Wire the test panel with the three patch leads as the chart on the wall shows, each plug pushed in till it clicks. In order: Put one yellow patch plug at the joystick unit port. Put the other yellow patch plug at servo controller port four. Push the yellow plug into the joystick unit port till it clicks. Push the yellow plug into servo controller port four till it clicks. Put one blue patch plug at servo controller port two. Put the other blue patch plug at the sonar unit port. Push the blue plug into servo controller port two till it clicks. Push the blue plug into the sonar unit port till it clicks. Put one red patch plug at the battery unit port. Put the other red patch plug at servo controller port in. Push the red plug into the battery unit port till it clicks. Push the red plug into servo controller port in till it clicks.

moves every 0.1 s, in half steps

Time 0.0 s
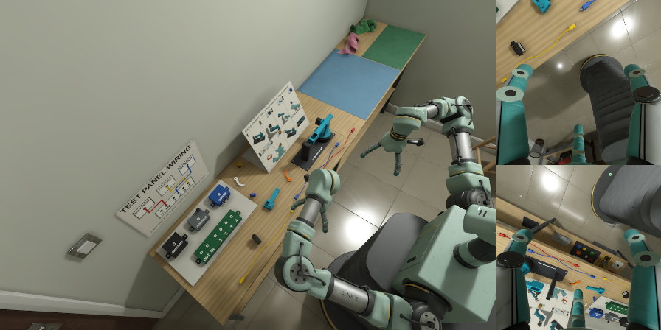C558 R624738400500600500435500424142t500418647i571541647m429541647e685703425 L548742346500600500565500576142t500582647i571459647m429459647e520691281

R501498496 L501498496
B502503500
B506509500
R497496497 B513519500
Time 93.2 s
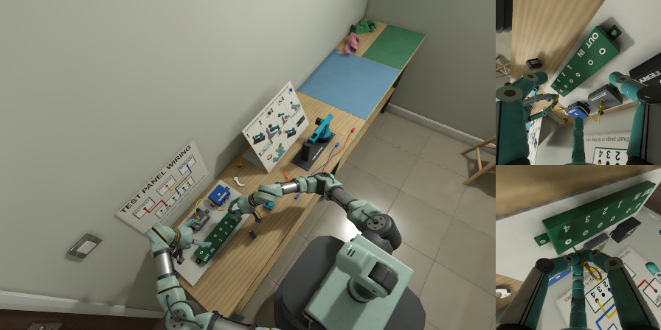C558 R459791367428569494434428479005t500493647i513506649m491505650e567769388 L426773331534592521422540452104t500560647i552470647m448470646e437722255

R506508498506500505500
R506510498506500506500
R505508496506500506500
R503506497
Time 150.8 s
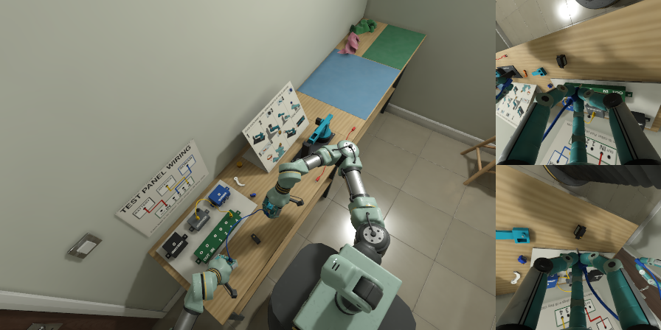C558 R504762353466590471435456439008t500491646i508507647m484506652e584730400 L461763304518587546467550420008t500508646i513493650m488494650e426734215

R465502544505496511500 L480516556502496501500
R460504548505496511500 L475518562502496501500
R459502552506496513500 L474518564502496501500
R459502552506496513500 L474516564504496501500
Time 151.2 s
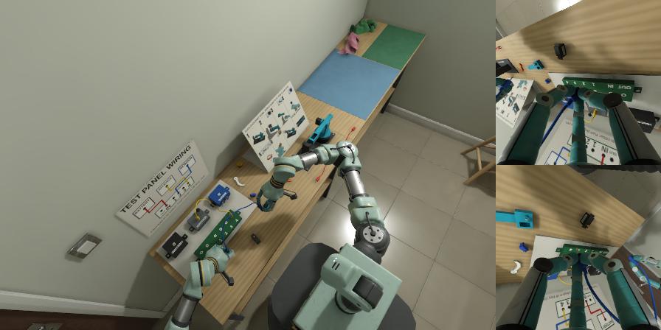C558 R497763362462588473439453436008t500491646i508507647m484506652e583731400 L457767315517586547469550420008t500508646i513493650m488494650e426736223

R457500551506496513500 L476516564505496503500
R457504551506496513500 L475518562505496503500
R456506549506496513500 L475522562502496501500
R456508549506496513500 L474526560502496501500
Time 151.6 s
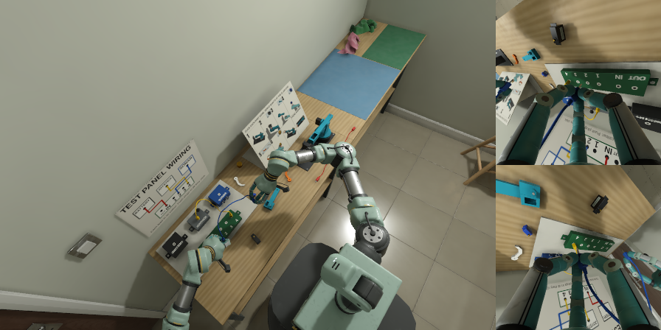C558 R489764372456586474444451433008t500491646i508507647m484506652e582732400 L452770327515585550470552420008t500508646i513493650m488494650e426739232

R456510547506496513500 L476532558502496501500
R456514549505498511500 L475536554504496501500
R456518549505498511500 L474540552
R456520549505498511500 L476540551
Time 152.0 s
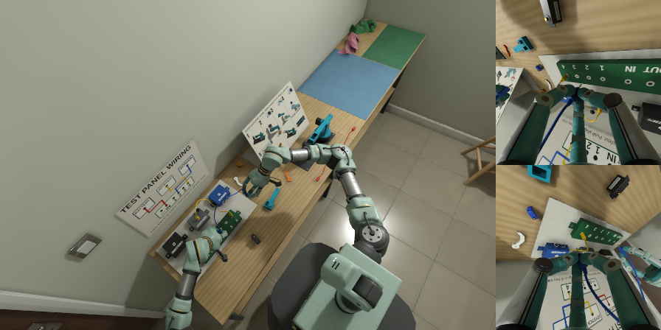C558 R480767381450583476449449430008t500491646i508507647m484506652e578735400 L447777337515585551472553420008t500508646i513493650m488494650e428743239

R458520548506496513500 L476542551502498501500
R460522548506496513500 L480546544502496501500
R463522545505496511500 L485552532
R467518537505498509500 L492550515502498501500
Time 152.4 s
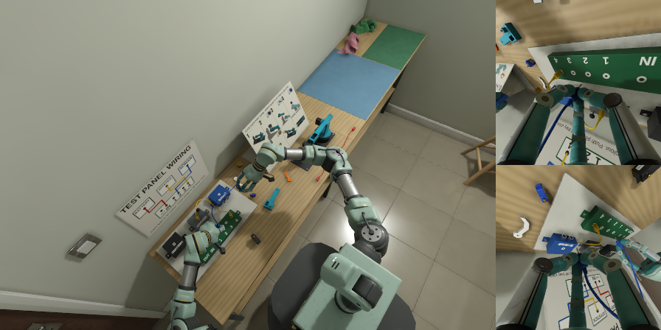C558 R474771389446581477455448427008t500491646i508507647m484506652e574738399 L443784345514584552473554420008t500508646i513493650m488494650e430748246

R475514527504500507500 L497540505
R485508513 L499522498
L501508498
hold
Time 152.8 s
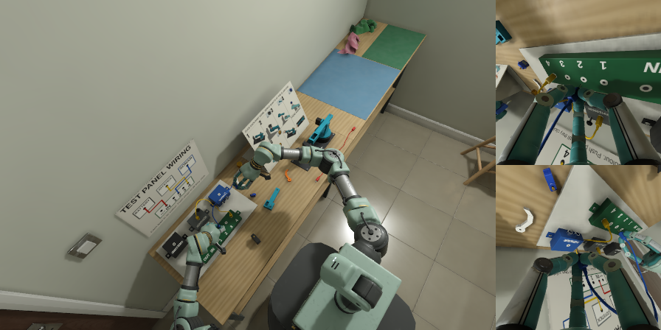C558 R469774394443579478457448426008t500491646i507507647m484506652e572739398 L442791347513584553473554421008t500508646i513493650m488494650e431751246

hold
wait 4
R501496496 L499496496
hold
hold
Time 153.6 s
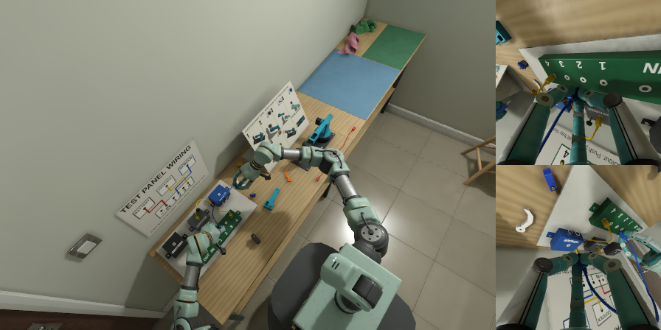C558 R469774394443579478457448426008t500491646i507507647m484506652e572739398 L442791347513584553473554421008t500508646i513493650m488494650e431751245

hold
R501496498 L501498498
L502500499498500499500
L502504499495500497500
L504506499495500497500
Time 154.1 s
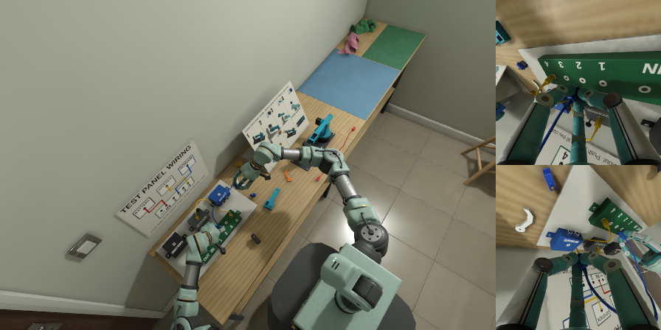C558 R469773393443579478457448426008t500491646i507507647m484506652e572739398 L442792347514585551473553420008t500508646i513493650m488494650e432751246

L504506499496500499500
L504504499496500499500
hold
hold
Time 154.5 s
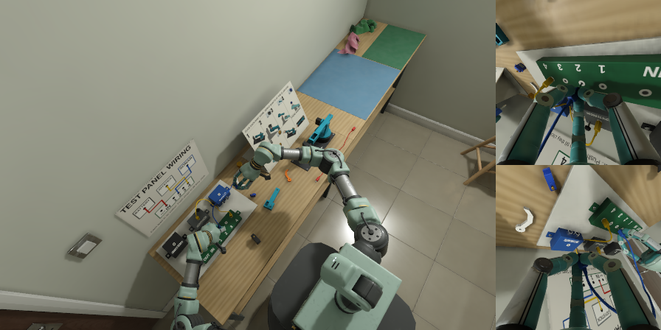C558 R469773394443579478457448426008t500491646i508507647m484506652e572739398 L442793347514586549474551418008t500508646i513493650m488494650e432751247

hold
L499498498
L499500498
L501502498
L501506498
L502508499
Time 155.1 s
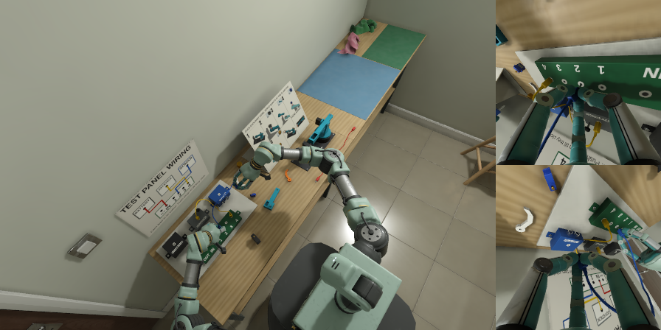C558 R469773394443579478457448426008t500491646i507507647m484506652e572739398 L442794347514586549474551418008t500508646i513493650m488494650e432751247

L502510499
L501508498
L501508498
hold
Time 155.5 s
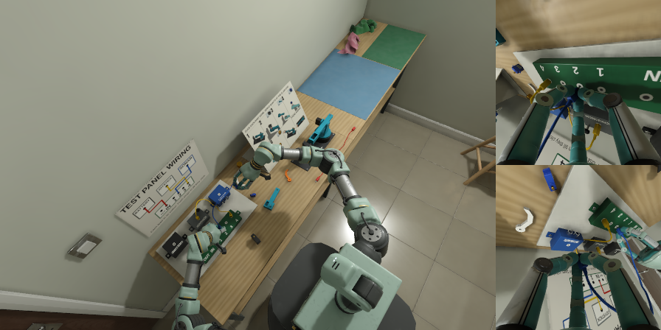C558 R469773393443579478457448426008t500491646i507507647m484506652e572739398 L442796347514586549474552418009t500508646i513492650m488493650e432752247

hold
hold
L501500498
hold
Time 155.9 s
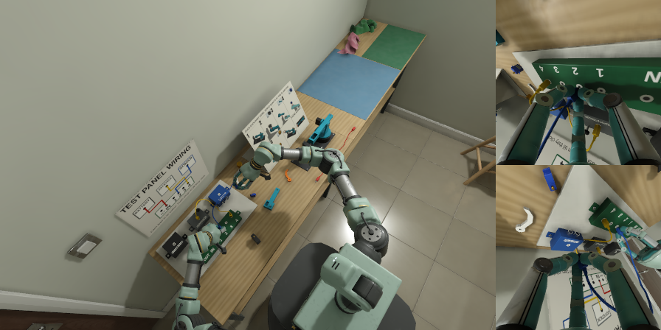C558 R469773393443579478457448426008t500491646i507507647m484506652e572739398 L442796347514586549474551418009t500508646i513492650m488493650e432753247

hold
L501502498
L501506498
L501510498
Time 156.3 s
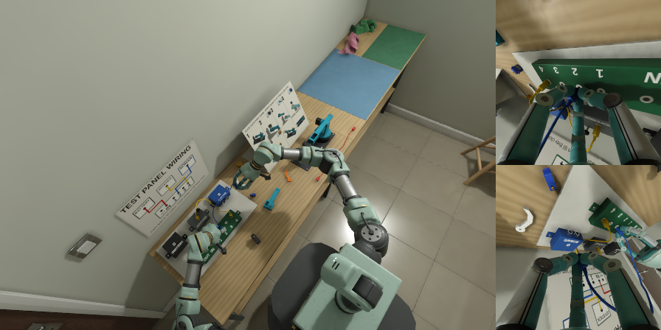C558 R469773393443579478457448426008t500491646i508507647m484506652e572739398 L442797347514586549474551418009t500508646i513492650m488493650e432753247

L501510498
L499506498
hold
L501500498
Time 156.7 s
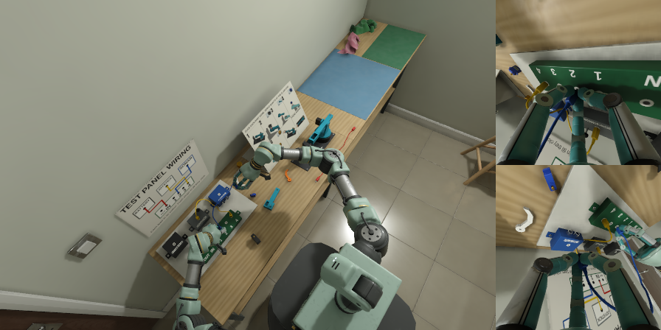C558 R469773393443579478457448426008t500491646i507507647m484506652e572739398 L442798347514586549473551418008t500508646i512491650m489494649e433754247

hold
hold
L502496499489500503500i497501499m503501499
L502494501479500506500i500500501m501500500
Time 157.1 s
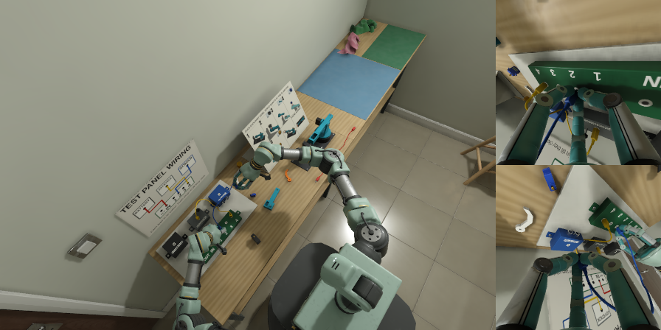C558 R469773393443579478457448426008t500491646i507507647m484506652e572739398 L442798347514588546473548417008t500508646i512491650m489494649e433753248

L503490503479500506500t500502500i501499500m499499500
L503486503487498504500t500503500i502499499m498498500
L503482503492498502500t500505500i503498499m496497500
L503476503492498502500t500508500i506497498m494496499
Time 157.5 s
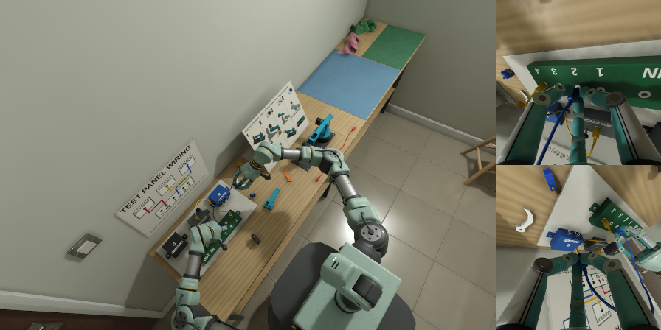C558 R469773394443579478457448426008t500491646i507507647m484506652e572739398 L443796348511592539473540413015t500512646i515490650m486492649e433748254

L502474501490498503500t500509500i507497497m493496498
L502472501490498503500t500507500i503499498m496498498
L502476501492500502500
L502482501494500502500i499501499m500500499
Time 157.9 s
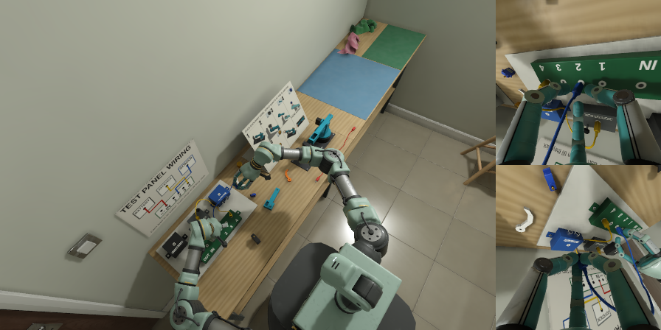C558 R469773394443579478457448426008t500491646i507507647m484506652e572739398 L443792348509594534473535410027t500520646i519488647m481489647e433743258

L502490499
hold
Li499501500
hold
Lm501500500
Li492504501m508505500
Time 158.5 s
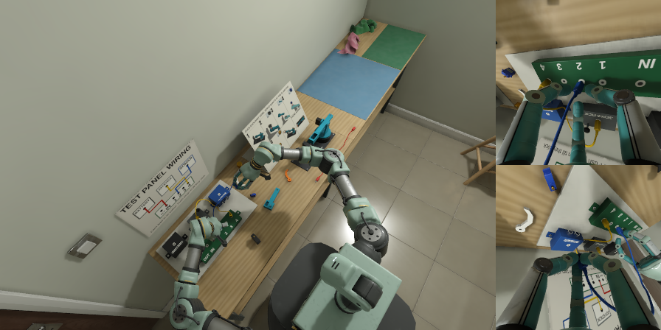C558 R469773394443579478457448426008t500491646i507507647m484506652e572739398 L443792348509594533473534410026t500520646i518490647m482489647e433742259

Lm507505501
Li492505500m507505501
Li494504499m507504499
hold
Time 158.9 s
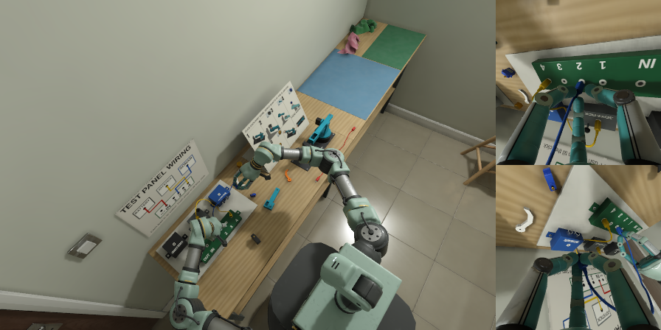C558 R469773394443579478457448426008t500491646i507507647m484506652e572739398 L443792348509594533473534410013t500520646i510494648m490495648e433742259

Li496502498m505502498
Li494502498m507502498
Li492503497m509503497
Li490503496m511503495
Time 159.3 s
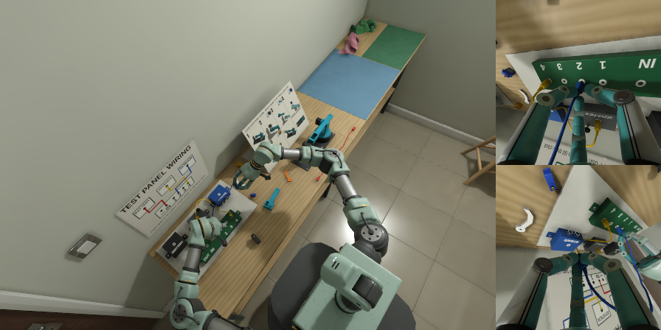C558 R469773394443579478457448426008t500491646i507507647m484506652e572739398 L443791348509594533473534410011t500520646i509496648m491496648e433742259

Li488503495m513503494
Li487503494m514503493
Li486502493m515502492
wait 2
L501500498
L501504498
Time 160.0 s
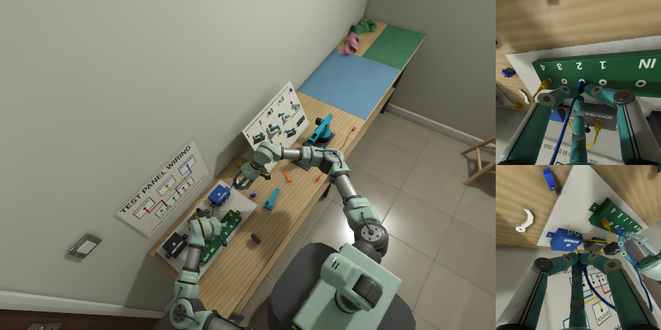C558 R469773394443579478457448426008t500491646i507507647m484506652e572739398 L443792348509594533473534410010t500520646i508496647m491496647e433742259

L501508498
L501512498i498499499m502499499
L501516498i497499499m503499499
L501518498i496499498m505499498
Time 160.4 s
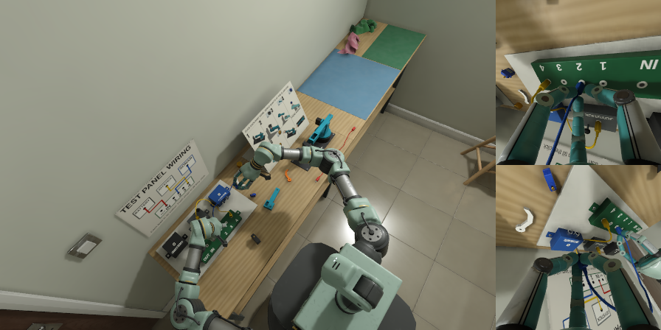C558 R469773393443579478457448426008t500491646i507507647m484506652e572739398 L443793349509594533473534410012t500520646i509494647m491494647e433743259

L501520498i493501497m508502497
L501522496i491503496m510504496
L501526496i489505496m512507495
L501522496
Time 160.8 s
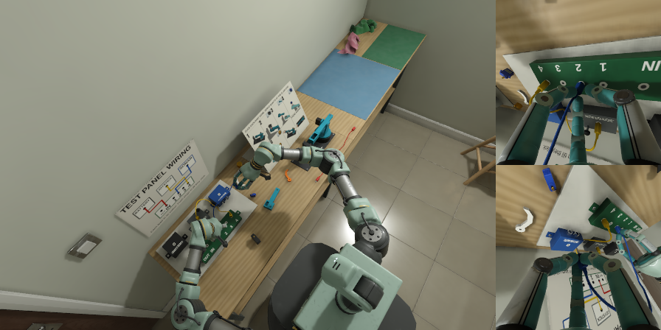C558 R469773393443579478457448426008t500491646i507507647m484506652e572739398 L443794349509594534472535411012t500520646i510495648m491494648e433744258

L501522496i495503498m503504498
L500524494i493504497m505505497
Li490505496m506506496
Li488506495m508508495
Li487507494m511509494
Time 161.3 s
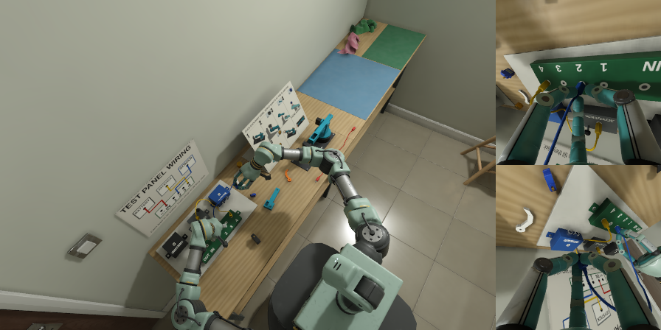C558 R469773393443579478457448426008t500491646i507507647m484506652e572739398 L443794349509593535472536411012t500520646i509495647m490495647e433744258

Li486507494m512509494
L498526494
L498532492
L498534492
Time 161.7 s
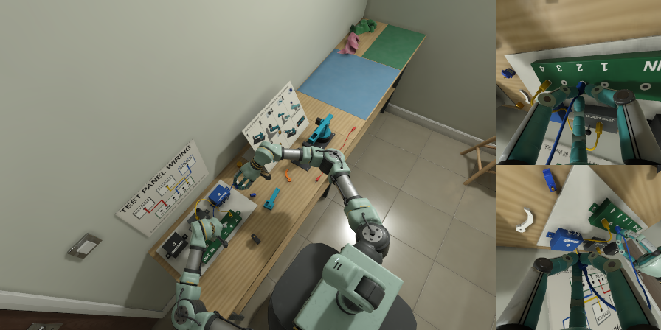C558 R469773393443579478457448426008t500491646i507507647m484506652e572739398 L443793349509593535472536411011t500520646i508496648m490496648e433744258

L499538490
hold
Li498500498m504500498
Li497500497m507501497
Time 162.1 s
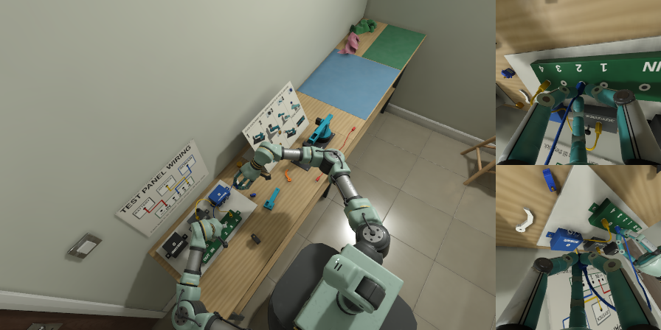C558 R469773393443579478457448426008t500491646i507507647m484506652e571739398 L443794348509593535472536411013t500520646i509494647m490494647e433745258

Li496502496m509502496
Li493505496m511506496
L503532495i489509495m510508496
L503524495i492508498m507510497e503500510
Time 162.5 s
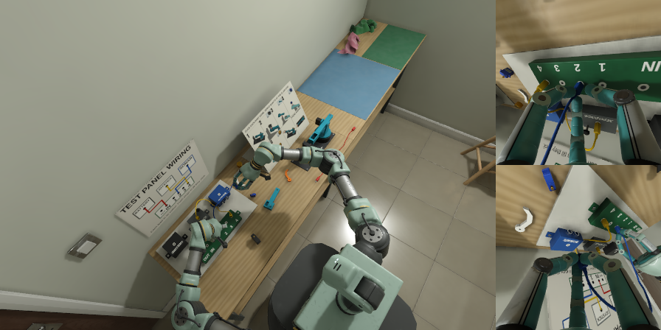C558 R469773393443579478457448426008t500491646i507507647m484506652e571739398 L443794348509593536472537411014t500520646i511493647m492493647e433745257

L505516494
L503508495
L502502493
L502502493i496501499m502502499
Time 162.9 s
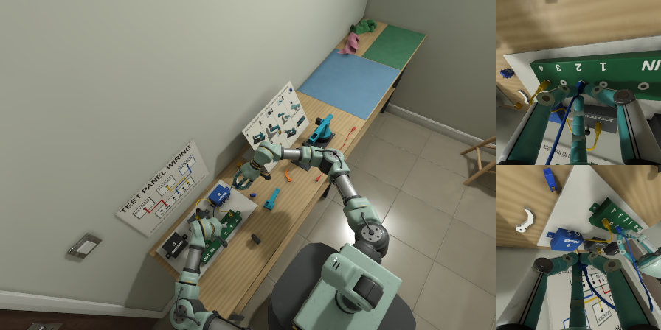C558 R469774394443579478457448426008t500491646i507507647m484506652e572739398 L443793349509594534472535410011t500520646i510496648m491496648e433743258

L502502493i493500497m504501498
Li491500496m506501497
Li489501494m508502495
Li487502493m510504494
Lt500498500i505497498m494496498
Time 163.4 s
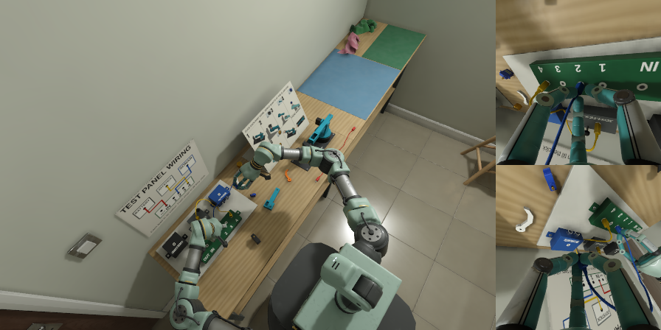C558 R469773394443579478457448426008t500491646i507507647m484506652e572739398 L443793348509594533473534410012t500520646i509495647m490494647e433742258

Lt500500501i512494499m490494499
Lt500501500i513493499m489494499
L501502498t500501500i508496501m494497501
L501508498i501499501m499500501
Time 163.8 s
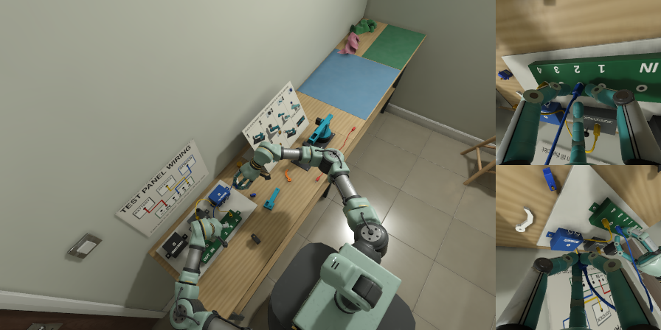C558 R469773394443579478457448426008t500491646i507507647m484506652e572739398 L443794348509594533473534410028t500521647i520489646m481489646e433743258

L499514498i498501501
L499514498
L499510498
Lm501500500
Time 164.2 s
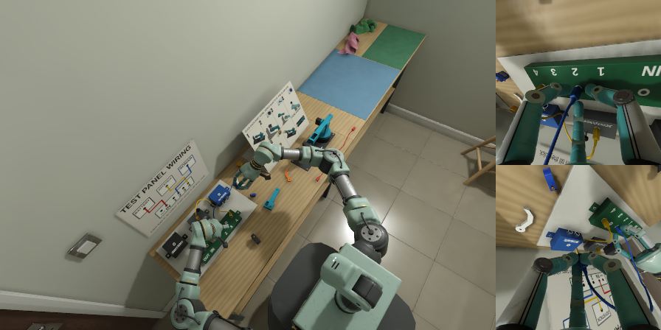C558 R469773394443579478457448426008t500491646i507507647m484506652e572739398 L443797348509594533473534410026t500521647i518489647m482490647e433744258

hold
hold
Li492505500m508505500
Li492504501m507505501
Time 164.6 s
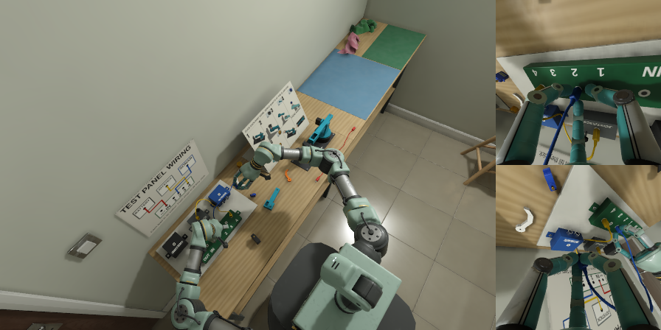C558 R469773394443579478457448426008t500491646i507507647m484506652e572739398 L443797348509594533473534410020t500521647i515492647m485492647e433744258

Li492505500m508505500
Li491505499m508505499
Li490506498m511505498
Li488506496m513505496
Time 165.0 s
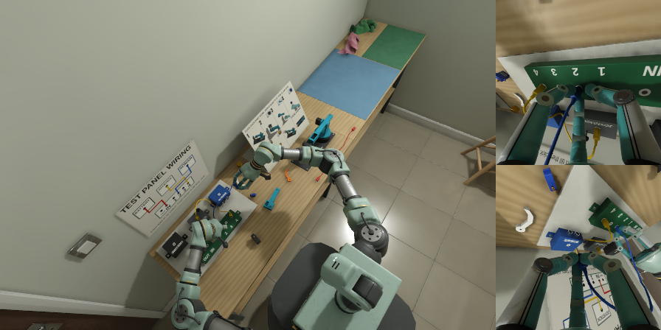C558 R469773394443579478457448426008t500491646i507507647m484506652e572739398 L443797348509594533473534410016t500521647i512494650m488495650e433744258

hold
Li488504495
Lm512503495
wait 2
L501500496
L501496496
L501492496
L501490496
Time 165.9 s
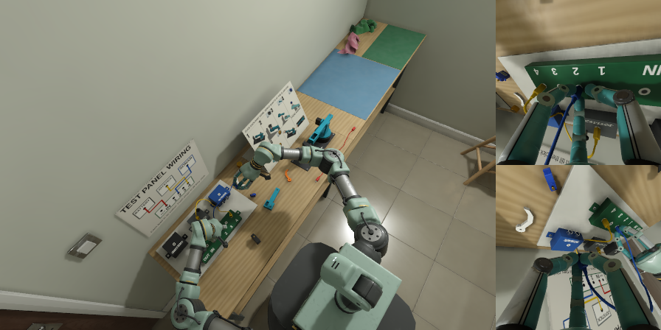C558 R469773394443579478457448426008t500491646i507507647m484506652e572739398 L443796348509594533473534410015t500521647i513495650m488495650e433744258

hold
hold
hold
L499490496i494502498m506501498
